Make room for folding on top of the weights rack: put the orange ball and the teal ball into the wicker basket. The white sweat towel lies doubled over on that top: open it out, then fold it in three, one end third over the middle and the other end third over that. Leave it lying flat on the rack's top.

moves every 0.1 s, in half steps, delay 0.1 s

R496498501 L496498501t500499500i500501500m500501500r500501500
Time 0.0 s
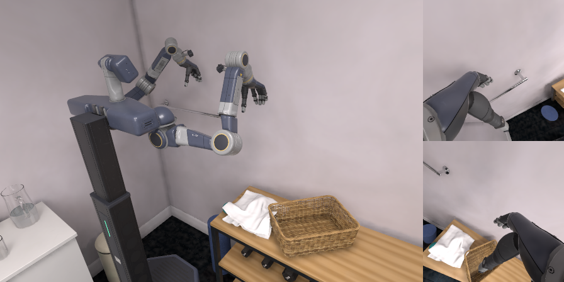C525 R538586518500600500563500578096t515488623i521606624m504606625r487607622l472604602e507600462 L472578621500600500437500422096t515512623i521394624m504394625r487393622l472396602e401577626

L499504491502502499500l500501500
L502514479504506495500t500498501i500502501m500503500r500503500l500502501
R496498498 L505526466509510491500
L507536458512512489500t500497501i500502501m500501500r500501500l500499500
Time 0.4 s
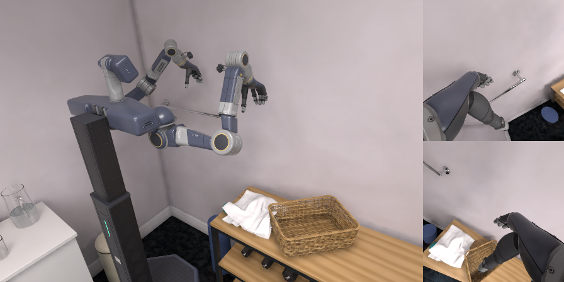C525 R538586518500600500563500577096t515488623i521606624m504606625r487607622l472604602e507600462 L474582616504600505433506426096t515510624i521396625m504397625r488396622l472397603e402580627

L510542449513514488500t500495501i500503501r500503500l500502502e494522512
L514548441514518485500t500491502i500505501m500501500r500506500l500505503e491514511
L516552437515520484500t500496500i500503500m500504500r500504500l500502501
L515558435515520484500t500498500i500503500m500505500r500504500l500502501
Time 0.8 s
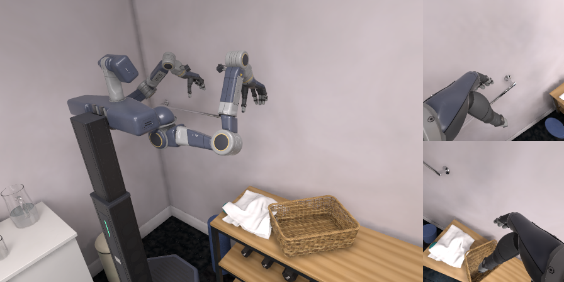C525 R538585518500600500563500577096t515488623i521606624m504606625r487607622l472604602e507600461 L478593603516597515425522438087t515503625i521402626m504399625r488401622l472401605e401585629

L514558438517518485500t500499499i500503499m500505500r500504500l500503501
L513558439517518485500t500497500i500504500m500505500r500504500
L513556439515520484500t500496500i500503500m500505500r500504500l500503501e512526496
L513556439515520484500t500496500i500504500m500505500r500504500
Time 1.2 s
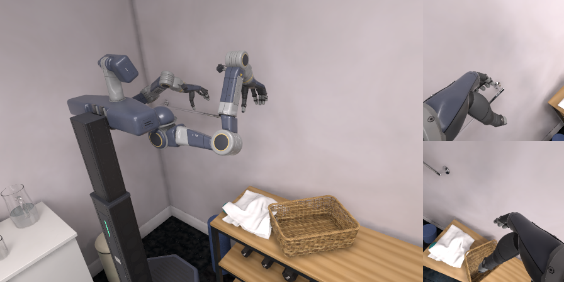C525 R538586518500600500563500577096t515488623i521606624m504606625r487607622l472604602e507600462 L482604592528593523421537451080t515500625i521405626m504405625r488405622l473408608e405592628

L511558440515518484500t500496500i500504500m500505500r500505500l500501500
L510560439515518484500t500496500i500504500m500505500r500504500
L510562439514518485500t500497500i500504500m500505500r500503500l499500500e524526485
L511564437511516487500t500493500i500504500m500502500r500504500l499499500
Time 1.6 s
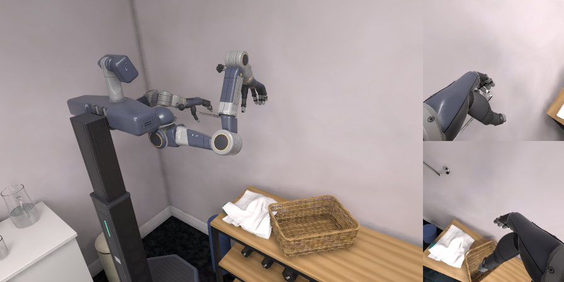C525 R538585518500600500563500578096t515488623i521606624m504606625r487607622l472604602e507600461 L486617578543586529421551467069t515495625i521411626m504411625r488411622l473412610e410598626

L511568437509514489500t500498500m500503500r500503500l499499500
L511570437509514489500t500493500i500503500m500503500r500503500l500500499e532532469
L511568437508514487500t500485499i500508500m500506500r500502500
L513568436508514487500t500497500i500501500m500501500r500503500l500502500
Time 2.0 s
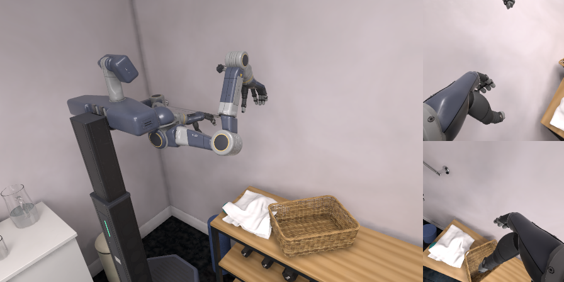C525 R538586518500600500563500577096t515488623i521606624m504606625r487607622l472604602e507600462 L491634563555578530423561481051t515483624i521418626m504416625r488415621l473413609e417605619

L513566436509514489500t500491499i500506500m500505500e534532458
L510570439509514489500t499505500i500501500m500503500r500503500l500503500
L508570440508514487500l500502500e527536456
L508572440508514487500t500504500i500501500m500502500r500503500l500503500
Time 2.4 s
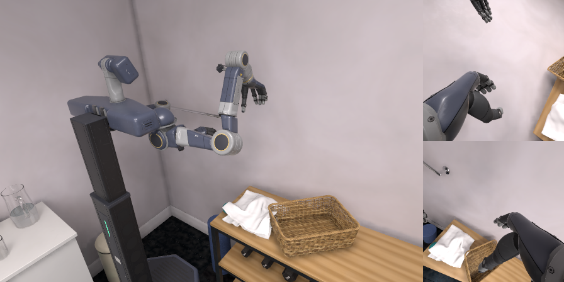C525 R538586518500600500563500577096t515488623i521606624m504606625r487607622l472604602e507600462 L494649549565571528428569493052t515486624i521419626m504419625r488418622l473416609e424613609

L511572440509514489500
L509572441509514489500i500501500r500501500l499500500e520538446
L509572441511514487500t500497500i500502500r500502500l500502500
L507570441509514486500t500491499i500505499m500502499r500503500l500503500
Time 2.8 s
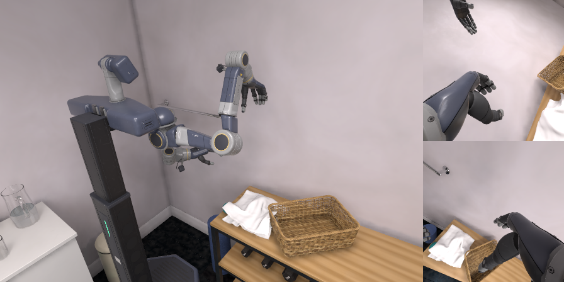C525 R538586518500600500563500577096t515488623i521606624m504606625r487607622l472604602e507600462 L497663537572563527433574504050t515486624i521421626m504420625r488420622l472417609e429622597

L506566446507512490500t500496500i500502500m500501500e509538444
L504558455506510491500t501489498i500506499m500504499r500502500l500502500
L500544466504510492500t500500501i500501500m500500501
L498530477504506495500t500504500i500499500m500502500
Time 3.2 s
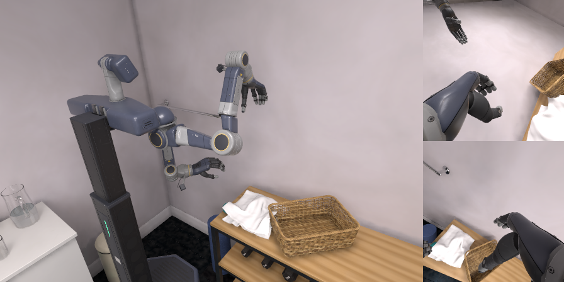C525 R538586518500600500563500577096t515488623i521606624m504606625r487607622l472604602e507600462 L499677526579556524440579514038t516478624i521426625m504423625r488423622l472421609e430630587

L499516486t499506501
L498506494500502500500
hold
hold
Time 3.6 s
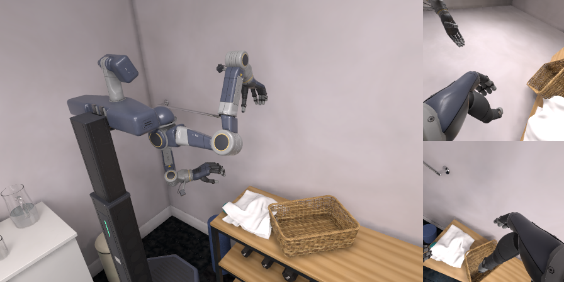C525 R538586518500600500563500577096t515488623i521606624m504606625r487607622l472604602e507600462 L499678525580556523441579515043t515482624i521423625m504424625r488423622l472421609e430632585

hold
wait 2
L494496499
hold
hold
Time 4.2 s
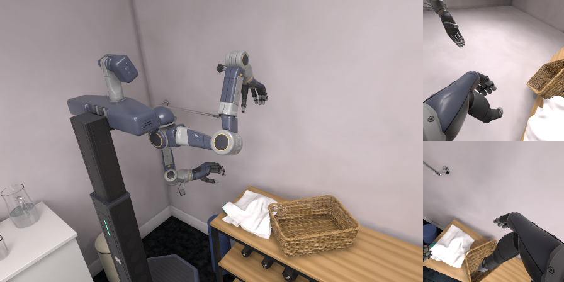C525 R538586518500600500563500577096t515488623i521606624m504606625r487607622l472604602e507600462 L499678525580556523441579515043t515482624i521423625m504424625r488423622l472421609e430631585

hold
R497502500 L497502500
R497510500e500512500 L497510500e504506495
R496520501e500524500 L497522500e505518496
R496530501e501534502 L497530500e502532499
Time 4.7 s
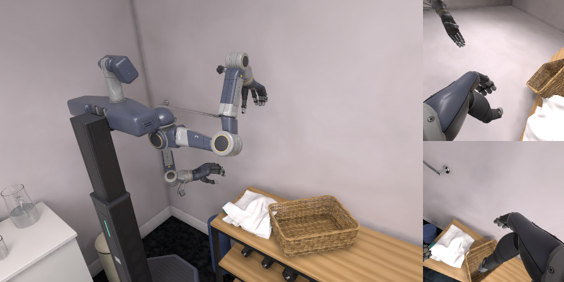C525 R538588518500600500563500577096t515488623i521606624m504606625r487607622l472604602e507603462 L499681525580556523441579515043t515482624i521423625m504424625r488423622l472421609e430633585

R497538500e500542500 L496540501e499542498
R497548500e499550498 L497548502e498548497
R494548499e499550498 L497548500e499546496
R494544499e500546500 L497544500e499544496
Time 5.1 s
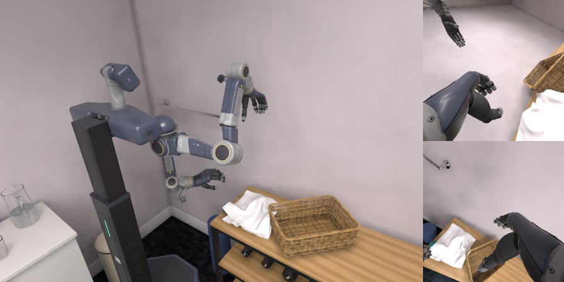C525 R538600518500600500563500577096t515488623i521606624m504606625r487607622l472604602e507613461 L499692525580556523441579515043t515482624i521423625m504424625r488423622l472421609e430643584

R496536498e500540500 L497538500e500540497
R497536500e500538500 L497536500e502540499
R496538501e500542500 L497538500e502542499
R496540501e501544502 L498540501e500542500
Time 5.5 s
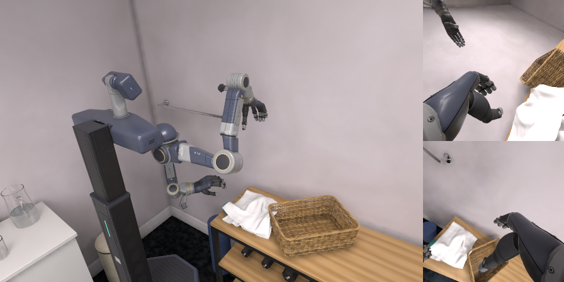C525 R538608518500600500563500577096t515488623i521606624m504606625r487607622l472604602e507622461 L499700525580556523441579515043t515482624i521423625m504424625r488423622l472421609e430652584

R497540500e500544500 L498540501e499542498
R497538500e500540500 L497538500e500540497
R496538498e500540500 L497538500e500540497
R494534499e500538500 L497536500e502538499
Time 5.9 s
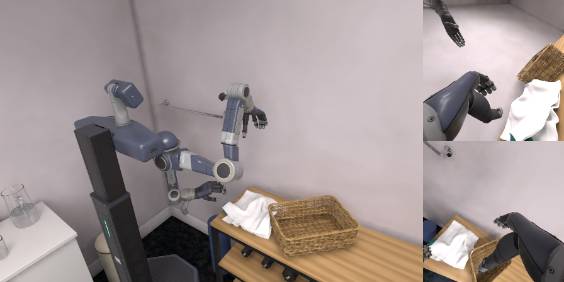C525 R538617518500600500563500577096t515488623i521606624m504606625r487607622l472604602e507631461 L499709525580556523441579515043t515482624i521423625m504424625r488423622l472421609e430661584

R496538501e500542500 L497540500e500542500
R497538500e501542502 L497538500e500542500
R497538500e500542500 L498538501e500540500
R496538501e500540500 L498538501e502538499
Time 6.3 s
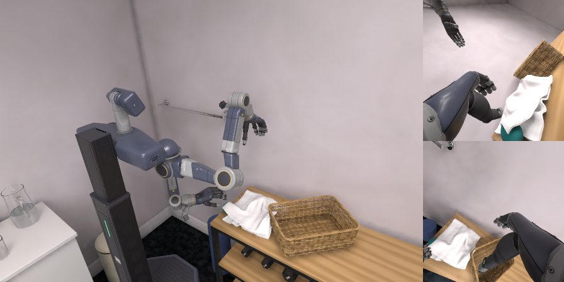C525 R538625518500600500563500577096t515488623i521606624m504606625r487607622l472604602e507640461 L499718525580556523441579515043t515482624i521423625m504424625r488423622l472421609e430670584

R496540501e500542500 L497540500e500542497
R497538500e500542500 L497538500e499542498
R497532500e500536500 L497534500e500536500
R497524500e501528502 L497524500e504530502
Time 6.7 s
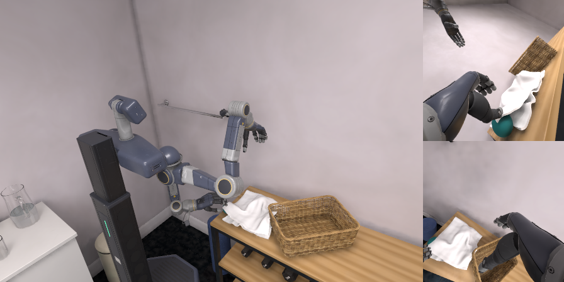C525 R538635518500600500563500577096t515488623i521606624m504606625r487607622l472604602e507648461 L499727525580556523440579515043t515482624i521423625m504424625r488423622l472421609e430679584

R497512500 L497512500
hold
hold
R494500499
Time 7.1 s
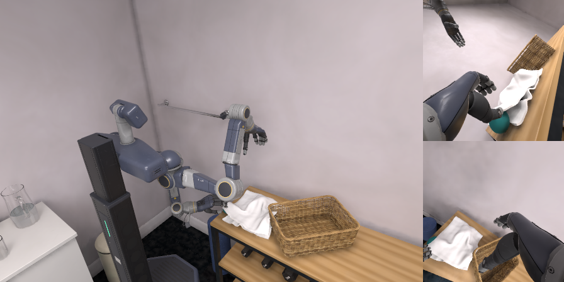C525 R538635518500600500563500578096t515488623i521606624m504606625r487607622l472604602e507650462 L499728525580556523441579515043t515482624i521423625m504424625r488423622l472421609e430681585

hold
hold
L498504501
L500508503
L501514502
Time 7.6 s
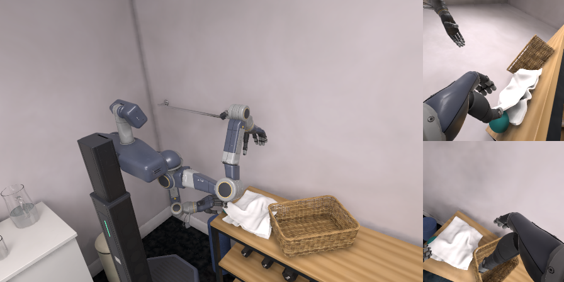C525 R538636518500600500563500577096t515488623i521606624m504606625r487607622l472604602e507650462 L499729525580556523440579515043t515482624i521423625m504424625r488423622l472421609e430681585

L504518499
L508520501
L511520502500500497500
L516518501
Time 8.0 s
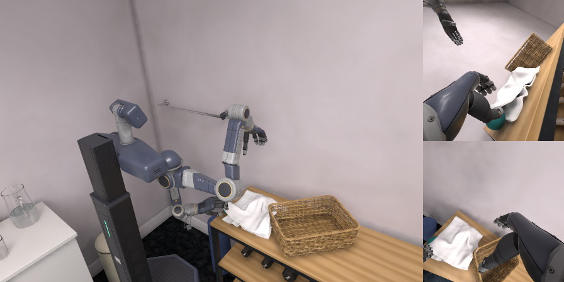C525 R538636518500600500563500577096t515488623i521606624m504606625r487607622l472604602e507650462 L501733526580556523441579515043t515482624i521423625m504424625r488423622l472421609e429684583

L520514500
L524508502
L524506502
L524502502
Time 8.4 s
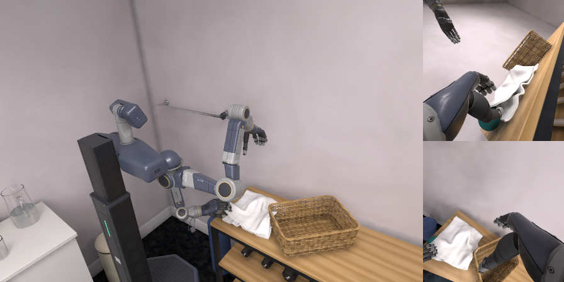C525 R538636518500600500563500577096t515488623i521606624m504606625r487607622l472604602e507650462 L507736526580555523441579515043t515482624i521423625m504424625r488423622l472421609e429685581

L522498504
L521496502
L516498501e506492491
L511498502
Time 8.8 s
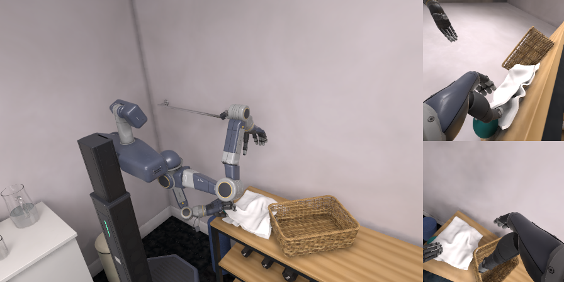C525 R538636518500600500563500577096t515488623i521606624m504606625r487607622l472604602e507650462 L512736527580555523441579515043t515482624i521423625m504424625r488423622l472421609e430684579

L507496500
hold
hold
hold
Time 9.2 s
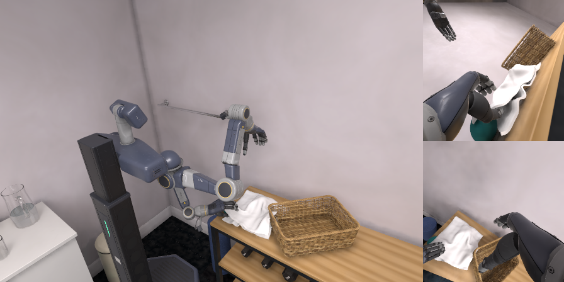C525 R538636518500600500563500577096t515488623i521606624m504606625r487607622l472604602e507650462 L513736527580555523441579515043t515482624i521424625m504424625r488423622l472421609e430684579

L498498501t500495500i500505500m500504500r500505500l500504500
L500498503t500491500i500509500m500509500r500509500l500508500
L501496504
Lt501493499i500502500m500501500r500505500l500505500
L500496503t500499500i500502500m500502500r500503500
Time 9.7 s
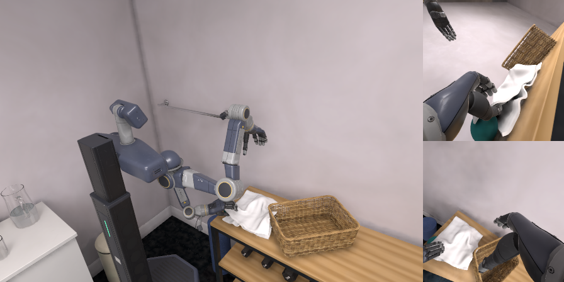C525 R538636518500600500563500577096t515488623i521606624m504606625r487607622l472604602e507650462 L514735527580555523441579515026t515473624i521431625m504431625r488432622l472429609e430683579

Lt500497500i500504500m500504500r500505500l500505500
Lr500505500l500505500
L500500500t500496500i500505500m500504500r500505500l500506500
Lt500496500i500505500m500504500r500505500l500506500
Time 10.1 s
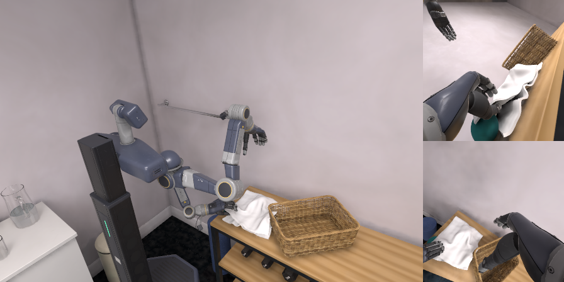C525 R538636518500600500563500577096t515488623i521606624m504606625r487607622l472604602e507650462 L514735528580555523441579515018t515470624i521437625m504436625r488438622l472436610e430683580

L497498500i500505500m500504500r500505500l500506500
Lt500496500i500505500m500504500r500505500l500506500
Lt500496500i500505500m500504500r500505500l501506500
L498498501t500496500i500505500m500504500r500505500l501506500
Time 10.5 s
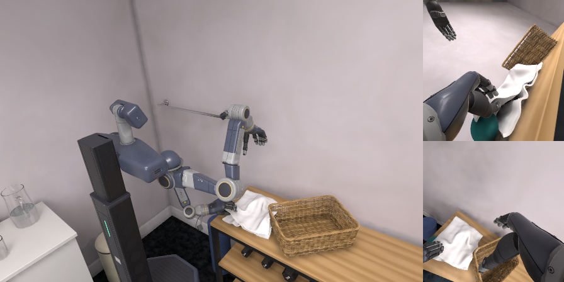C525 R538636518500600500563500577096t515488623i521606624m504606625r487607622l472604602e507650462 L514735528580555523441579515009t515466624i521442625m504441625r488443622l472442610e430683580

Lt500496500i500505500m500505500r500505500l500506500
Lt499496500i500505500m500505500r500505500l500506500
Lt499496500i500506500m500505500r500505500l500505500
Lt500495500i500506499m500505500r500505500
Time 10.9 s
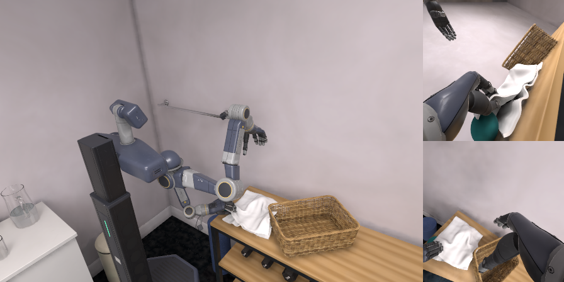C525 R538636518500600500563500577096t515488623i521606624m504606625r487607622l472604602e507650462 L514735528580555523441579515001t515463625i521447626m504447625r488450622l472450610e430683580

Lt500494500i500506498m500505500
Lt500493499i500506498m500506499
Lt501487496i499508497m500503498
Lt503475490i498514494m500506496
Lt504465483i498520491m501509494
L498494501t505465483m501510495
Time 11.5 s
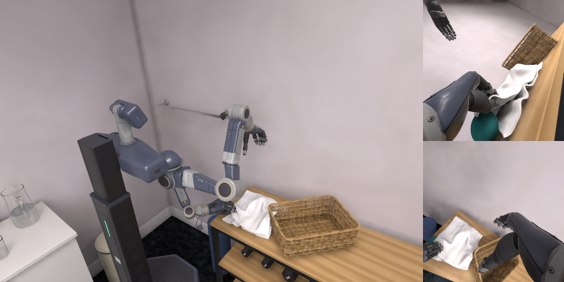C525 R538636518500600500563500577096t515488623i521606624m504606625r487607622l472604602e507650462 L514735528580555523441579515000t514461625i520448626m504448626r488453622l472451610e430683580

L498488501498500501500i499521491
L498480504497500500500
L499476506497500500500
L502472506496500501500
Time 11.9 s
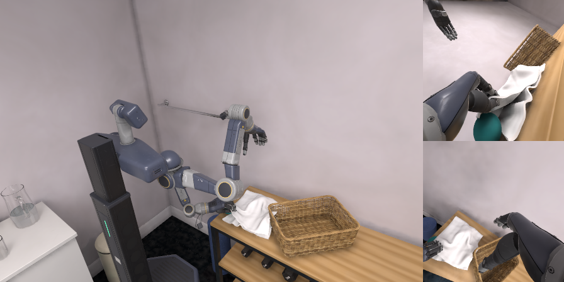C525 R538636518500600500563500577096t515488623i521606624m504606625r487607622l472604602e507650462 L514732528580555522441580514000t515462625i521449626m505449626r488453622l472451610e430682582

L503472508496500501500
L503470510496500501500
L503468510494500502500e505478516
L504470512494500502500
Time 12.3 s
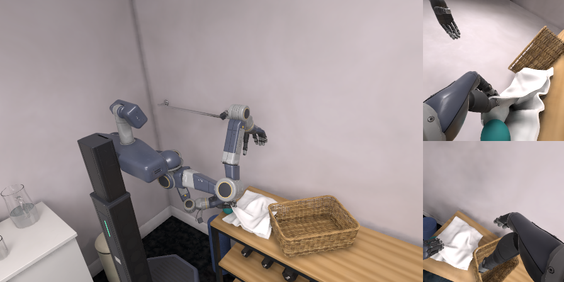C525 R538636518500600500563500577096t515488623i521606624m504606625r487607622l472604602e507650462 L516725531579557520440579510000t515462625i521449626m505449626r488453622l472451610e431678586

L503472510494500502500
L503472510494498502500
L504470512494498502500
L504474512495500504500
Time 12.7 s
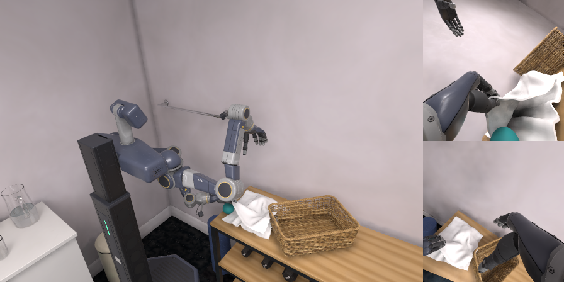C525 R538636518500600500563500577096t515488623i521606624m504606625r487607622l472604602e507650462 L517719533578559518439579507000t515462625i521449626m505449626r488453622l472451610e431674590

L503480510497500502500
L502484506496500501500e502486506
L501488504
hold
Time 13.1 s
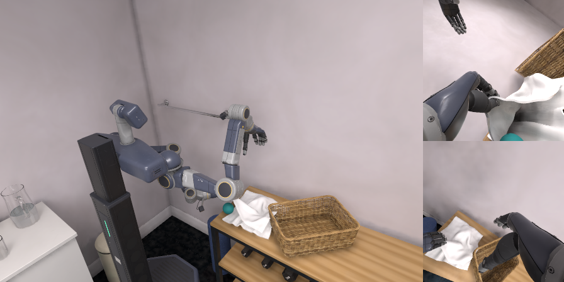C525 R538636518500600500563500577096t515488623i521606624m504606625r487607622l472604602e507650462 L518716534578561516438578504000t515462625i521450626m505449626r488453622l472451610e431672593

hold
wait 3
L501494504
L503488510498500501500
L505480514497498502500
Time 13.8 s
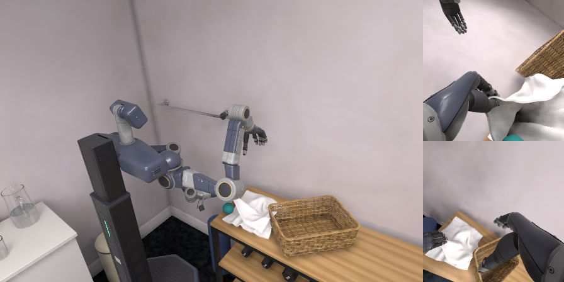C525 R538636518500600500563500577096t515488623i521606624m504606625r487607622l472604602e507650462 L518715536577561516437578504000t515462625i521450626m505449626r488453622l472451610e431671594

L507476517496498505500
L510474520496500505500
L512472523495500504500
L512472526495500504500e495476521
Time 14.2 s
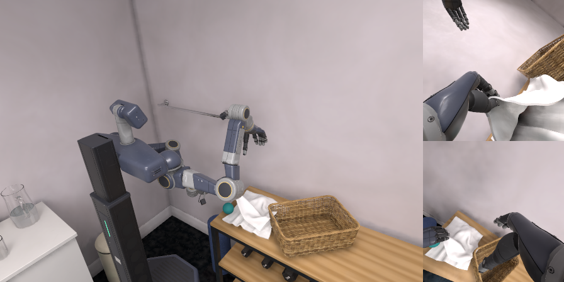C525 R538636518500600500563500577096t515488623i521606624m504606625r487607622l472604602e507650462 L521710540575564514435576501000t515462625i521450626m505449626r488453622l472451610e429667598

L513472528496500505500
L511472529496498505500
L509474526496498505500
L510476527494500505500
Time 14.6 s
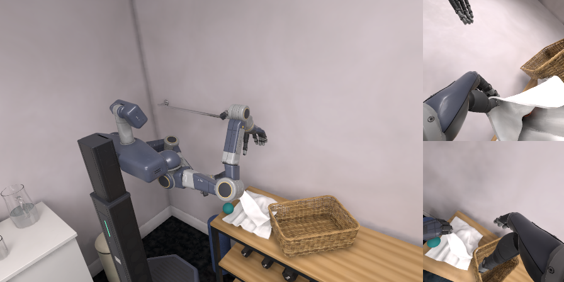C525 R538636518500600500563500577096t515488623i521606624m504606625r487607622l472604602e507650462 L524704546572568513432573498000t515462625i521450626m505449626r488453622l472451610e428663603

L511476529494500505500
L509476533496500505500e491476521
L507476534496500505500
L507478534494500505500
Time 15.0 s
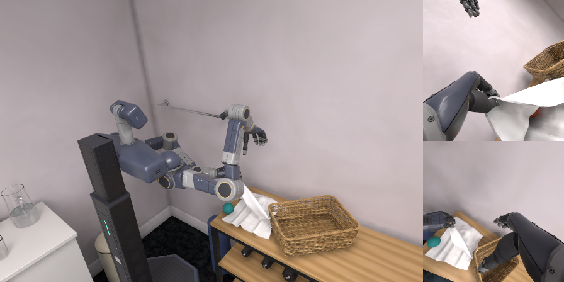C525 R538636518500600500563500577096t515488623i521606624m504606625r487607622l472604602e507650462 L526700553570571510429570496000t515462625i521450626m505449626r488453622l472451610e426658608

L506480535494500505500
L503484532496500505500e489480515
L502484526497500502500
L501490519498500501500
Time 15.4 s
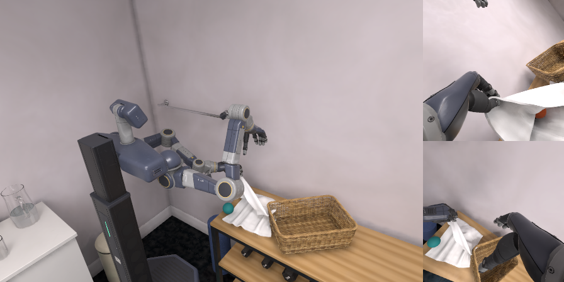C525 R538636518500600500563500577096t515488623i521606624m504606625r487607622l472604602e507649461 L528696560567574507427567493000t515462625i521450626m505449626r488453622l472451610e423655612

L501498514498498501500
L500496507
hold
hold
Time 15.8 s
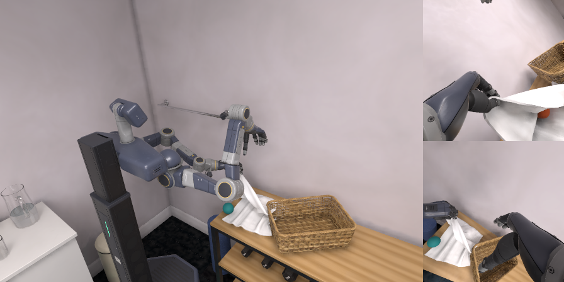C525 R538636518500600500563500577096t515488623i521606624m504606625r487607622l472604602e507650461 L528696561567574507426567492000t515462625i521450626m505449626r488453622l472451610e422655612

hold
hold
hold
hold
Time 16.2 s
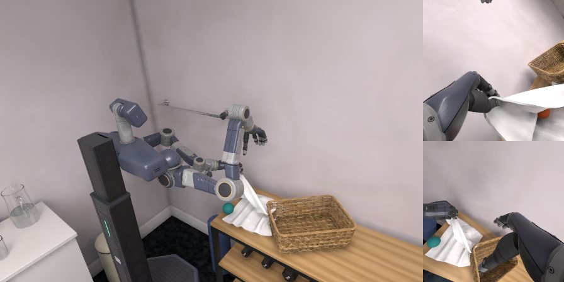C525 R538636518500600500563500577096t515488623i521606624m504606625r487607622l472604602e507650461 L528696561567574507426567492000t515462625i521450626m505449626r488453622l472451610e422655612

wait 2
R495512496502496499500e492510486
R491528494502492499500e480518470
R486546491503488498500e468530456
R483560487505484496500t500501500i500499500r500499500e460544452
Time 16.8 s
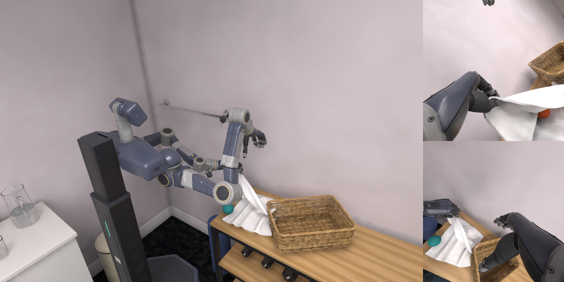C525 R537642517501600501559499581096t515488623i521606624m504606625r487607622l472604602e503654455 L528697561567574507426567492000t515462625i521450626m505449626r488453622l472451610e422655612

R479570485506482498500m500499500
R478578486506480498500i500499500l500499500e468580479
R479584491505478496500
R478582494505476496500
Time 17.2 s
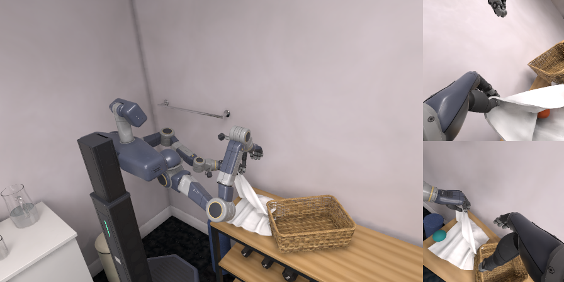C525 R533661514503600506544493590096t515489623i521604624m504605625r487606622l472603602e495670450 L528696561567574507426567492000t515462625i521450626m505449626r488453622l472451610e422655612

R476580495506476498500l500499501
R476580498506478498500m500499500r500499500l501498502e459580505
R476582500505478496500l501498501
R478584504505476496500t500501500m500499500l500501500
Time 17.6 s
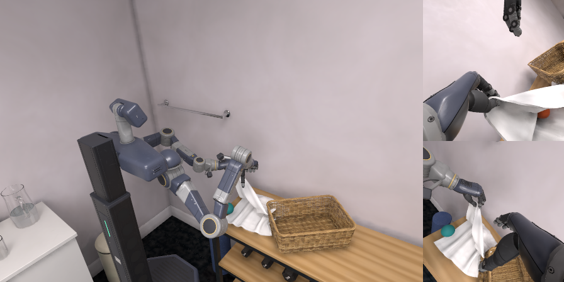C525 R528678514503599510529489595096t515489623i521604624m504605625r488605622l473601604e486688451 L528696561567574507426567492000t515462625i521450626m505449626r488453622l472451610e422655612

R480584507506476498500l499502499
R478582511504478499500t500501501i500499501m500499500r500499500e455562523
R473578517503480498500
R468574523503482498500m500499500l500499500
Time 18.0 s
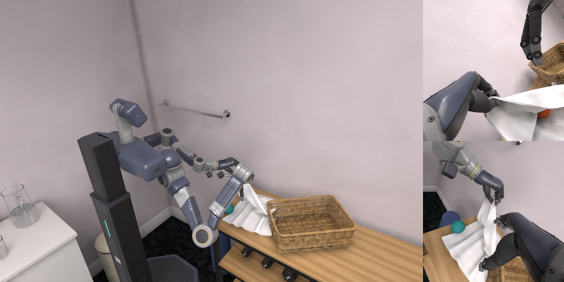C525 R523698517503599515511485598096t515490624i521603625m504604625r488604622l472603603e476703456 L528696561567574507426567492000t515462625i521450626m505449626r488453622l472451610e422655612

R464570529503482500500m500499500
R462568533501482502500t500501500i500499500m500499500r500499500e461540528
R458566538502482499500m500499500
R457562543502484499500e458546551
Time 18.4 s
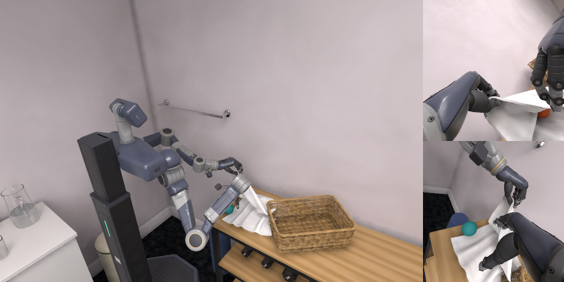C525 R515714525501599517497483599096t515491624i521602625m504603625r488603622l472602603e466713463 L528696561567574507426567492000t515462625i521450626m505449626r488453622l472451610e422655612

R458552551e459552577
R458542555e459546579
R471538541500500500500e461534565
R485538523e466522552
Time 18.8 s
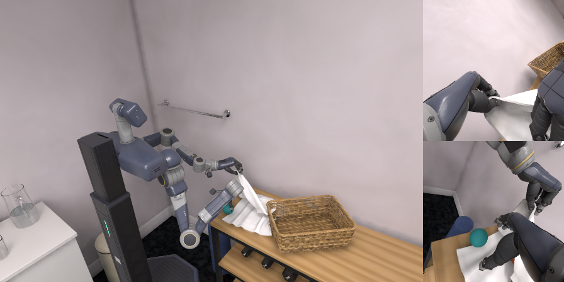C525 R508723534500599517495483598096t515491624i521602625m504603625r488603622l472602603e457723479 L528696561567574507426567492000t515462625i521450626m505449626r488453622l472451610e422655612

R493536515e471516546
R495534514
R493536515e474512539
R492536513
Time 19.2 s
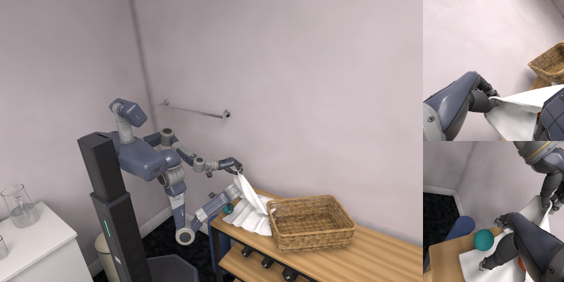C525 R507732538500599517495483598096t515491624i521602625m504603625r488603622l472602603e451726489 L528696561567574507426567492000t515462625i521450626m505449626r488453622l472451610e422655612

R492530513
R497524510
R499518508
R497512507
